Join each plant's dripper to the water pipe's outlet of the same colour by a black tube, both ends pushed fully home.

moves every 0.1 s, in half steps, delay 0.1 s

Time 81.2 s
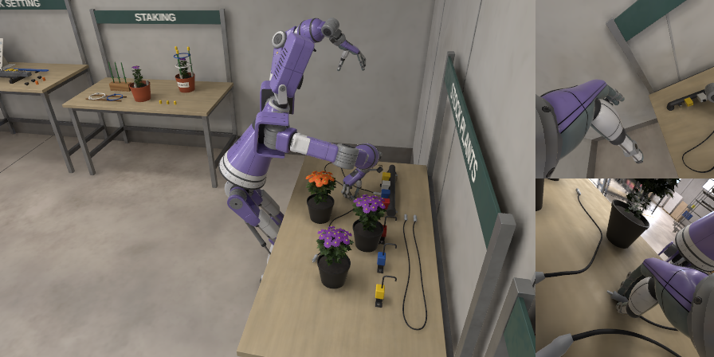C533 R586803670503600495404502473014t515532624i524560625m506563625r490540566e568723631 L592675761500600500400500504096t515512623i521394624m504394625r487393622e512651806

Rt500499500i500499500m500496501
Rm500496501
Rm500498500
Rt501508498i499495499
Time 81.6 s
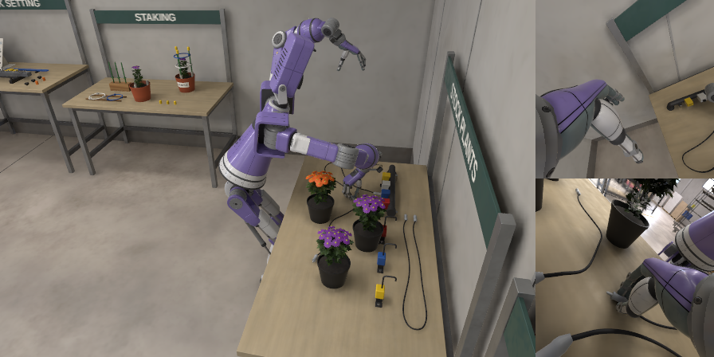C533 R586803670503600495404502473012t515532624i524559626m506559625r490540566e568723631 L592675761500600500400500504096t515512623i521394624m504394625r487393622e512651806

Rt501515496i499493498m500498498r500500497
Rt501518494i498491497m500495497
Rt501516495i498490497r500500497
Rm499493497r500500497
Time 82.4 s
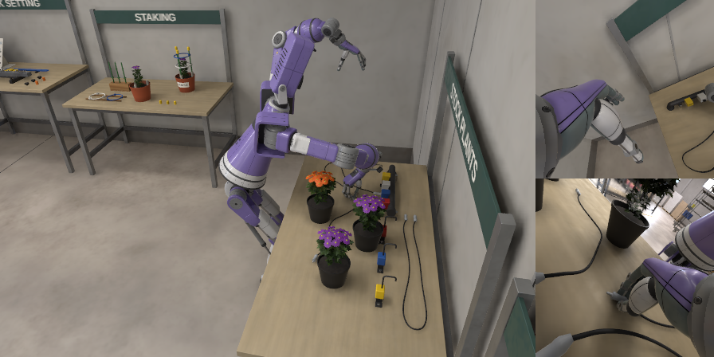C533 R587801670504600495404502473009t515535624i524558626m506559624r490540560e568723631 L592675761500600500400500504096t515512623i521394624m504394625r487393622e512651806

R505436475505490496500
R507424456510482494500
R509424436514476492500t502515495i499492497m500494498r500501498
R514426423517474491500e454448426
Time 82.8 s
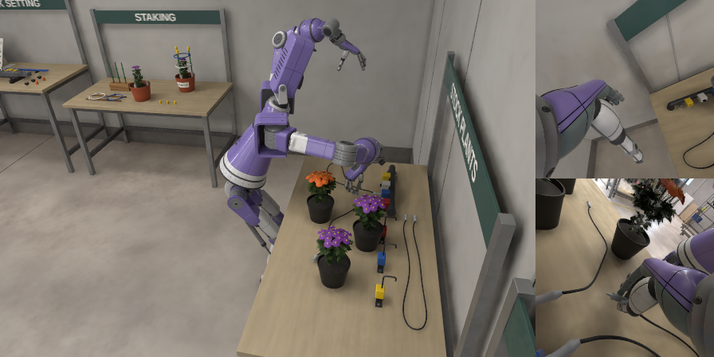C533 R588786662509600502408509462008t514535624i524558626m506559625r490542557e564713620 L592675761500600500400500504096t515512623i521394624m504394625r487393622e512651806

R513430420517472491500e450452430
R511428419517472491500
R501432413515472490500
R490438412513472489500
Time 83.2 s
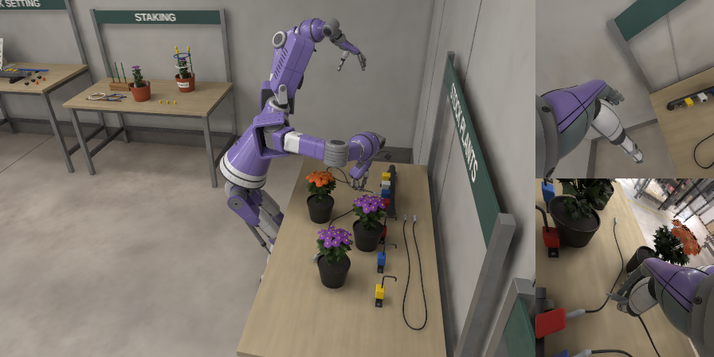C533 R590771645514598517418521446008t514535624i524557626m506559625r490542556e551705604 L592675761500600500400500504096t515512623i521394624m504394625r487393622e512651806

R474444412511472485500
R459448415510472483500
R441458418506474481500
R427464422506476478500
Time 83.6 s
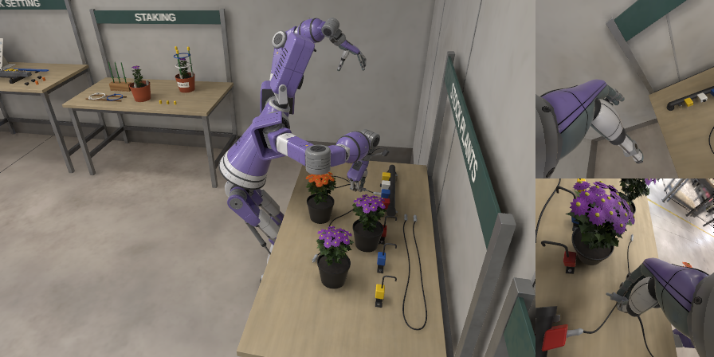C533 R582760627521594528435535433008t514535624i524557626m506559625r490542556e529704589 L593675761500600500400500504096t515512623i521394624m504394625r487393622e512651806

R418472430505478475500t503516495m500494497r500501500
R417476435503480474500
R421478428503480474500
R434478421504480477500
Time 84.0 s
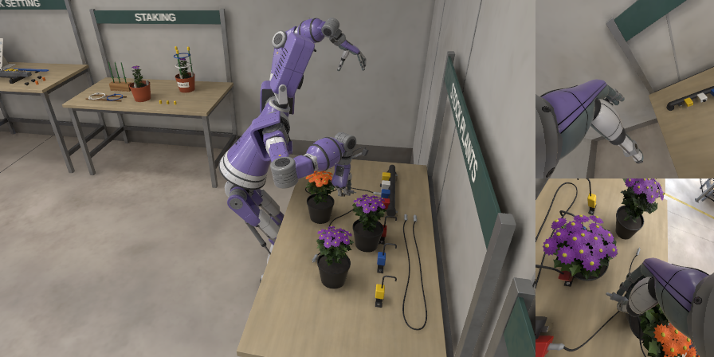C533 R565754612534587535454548425008t514535624i525557626m507559625r490543556e496711582 L592675761500600500400500504096t515512623i521394624m504394625r487393622e512651806

R452474411504480481500e387546517
R470470403502482488500e422534516
R489472397501486494500e460512510
R506474396499488497500
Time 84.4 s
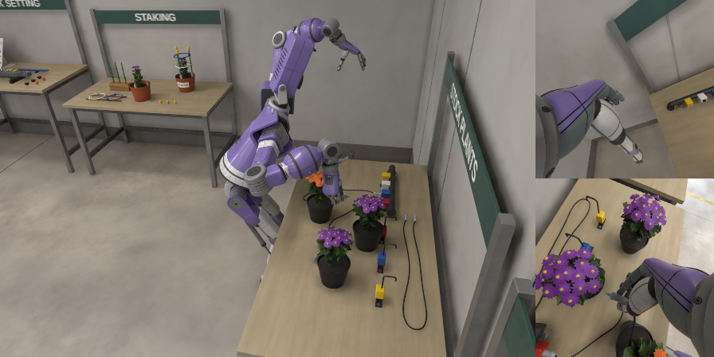C533 R558748592538582542470554422008t514535624i525557626m507559625r490543556e477718585 L592675761500600500400500504096t515512623i521394624m504394625r487393622e512651806

R524476396497490501500
R537480397496492507500
R552494403496494511500t504515495
R563510414494494515500
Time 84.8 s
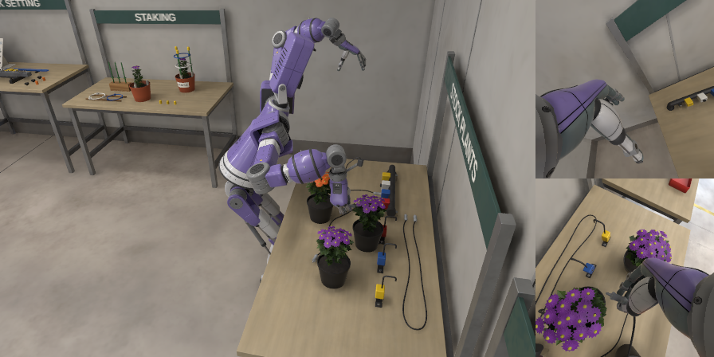C533 R565744570532584544473552419008t515535624i525558626m507559625r490543556e486713583 L592675761500600500400500504096t515512623i521394624m504394625r487393622e512650806

R568530428493496521500
R571546444491498525500
R565564458492498523500
R549576475493498517500
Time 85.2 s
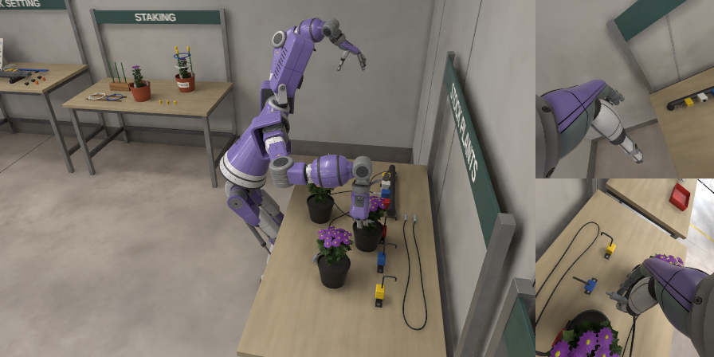C533 R578753557516590541467544416008t515535624i525558626m506559625r490543556e508708583 L593675761500600500400500504096t515512623i521394624m504394625r487393622e512650806

R526582487
R512584495
R503584499
R503580502
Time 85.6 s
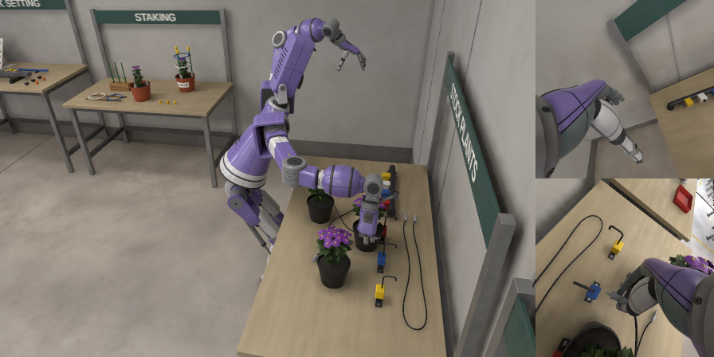C533 R581771555513591539466541415008t516535624i525558626m506559624r490543556e513710584 L592675761500600500400500504096t515512623i521394624m504394625r487393622e512650806

R502574501
R499566502
R496554503
R496542503
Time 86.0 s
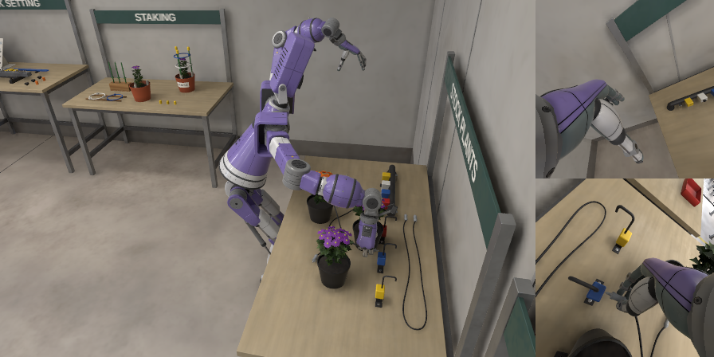C533 R581785555513591539466541415008t516535624i525558626m506559624r490543556e515713584 L592675761500600500400500504096t515512623i521394624m504394625r487393622e512650806

R496536503
R496532503
R496528503
R498524503
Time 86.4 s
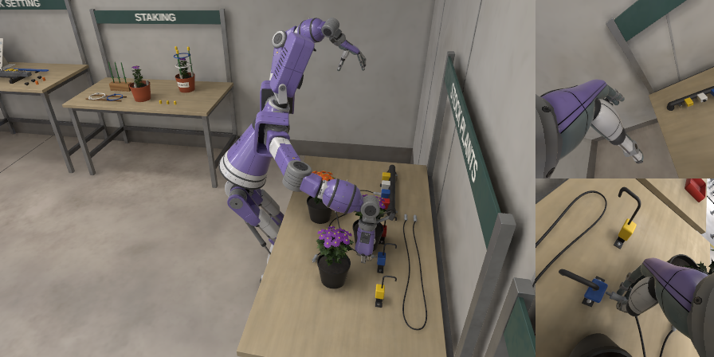C533 R580792556513591539466541415008t516535624i525558626m506559624r490543556e515715585 L592675761500600500400500504096t515512623i521394624m504394625r487393622e512650806

R498516503
hold
hold
hold
R502494501500500504500
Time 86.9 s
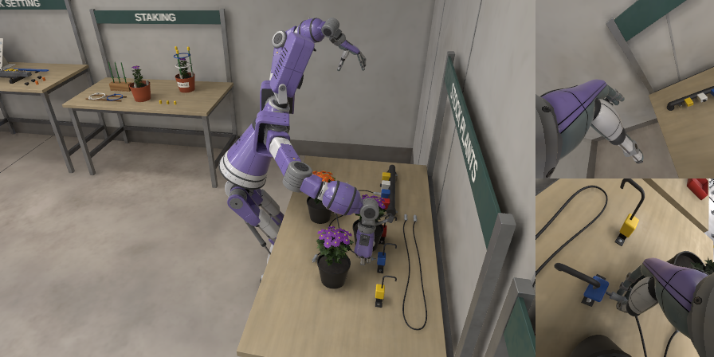C533 R580794556513591539466541415008t516535624i525558626m506559624r490543556e516716585 L592675761500600500400500504096t515512623i521394624m504394625r487393622e512650806

R503490502502498505500
R509492500503498504500e519492504
R508498498
R511500497
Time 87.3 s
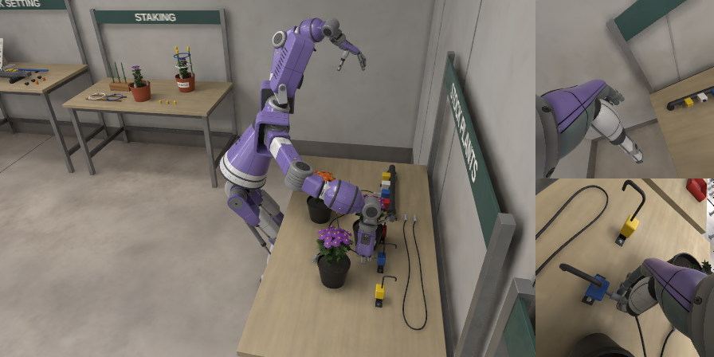C533 R581793556510591540466541415008t516535624i525558626m506559624r490543556e519715585 L592675761500600500400500504096t515512623i521394624m504394625r487393622e512651806

R509502496
hold
R504500500
hold
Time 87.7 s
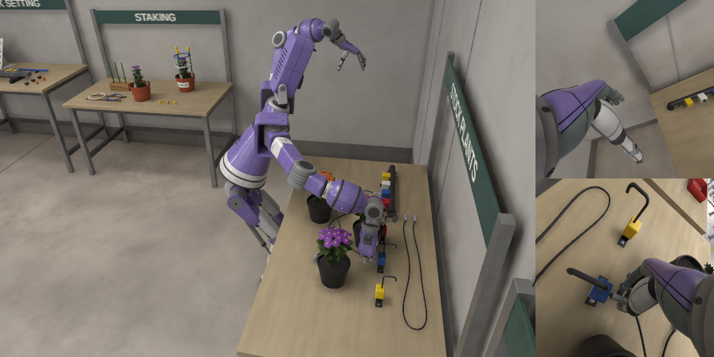C533 R582793556510591540466541416008t515535624i525558626m506559624r490543556e520715586 L592675761500600500400500504096t515512623i521394624m504394625r487393622e512651806

hold
R507498499t504525490i497487495m499490496
R512498500t506536481i495481491m499485492
R514498499t506537481m499484492
R514498499t507537480i496479490m499483491
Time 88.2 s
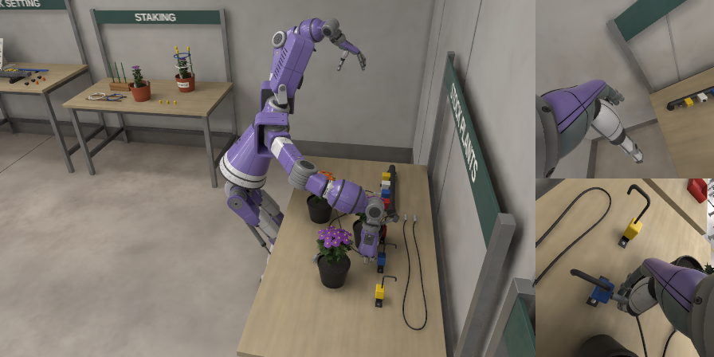C533 R583793556510591540466541416007t513536624i520558625m507558624r490543556e522715586 L592675761500600500400500504096t515512623i521394624m504394625r487393622e512651806

R517498498
R519498499i498479491
R521498503499500497500i491483493m496482491
hold
